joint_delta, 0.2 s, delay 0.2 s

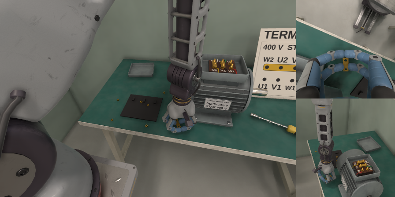R joints 30 48 129 -3 3 -142, 606 -201 26, 0 0 -100, -42 91 0, 0, tips 18 -8 130, 18 5 130, -18 12 130, -18 -12 130. Torso joints 455. Base. Camera 225 -214 535, 70 23 -68, 25 -96 -7

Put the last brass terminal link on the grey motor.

R500474507511520500501t500502499i500497499m500496498r500504498 B500500500
